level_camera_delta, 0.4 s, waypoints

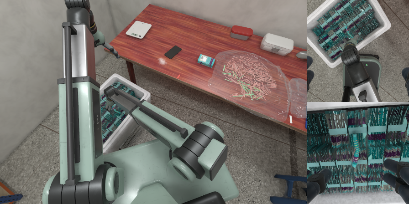R -300 933 471, -17 98 12, -57 0 -82, 76, tips 0 -47 145, 12 46 146, -12 46 147. L -249 487 500, 0 100 0, 96 0 29, 126, tips 0 75 145, 12 -74 147, -12 -74 147. Camera 1557, 0 88 47, 100 0 0

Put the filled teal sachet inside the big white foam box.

done
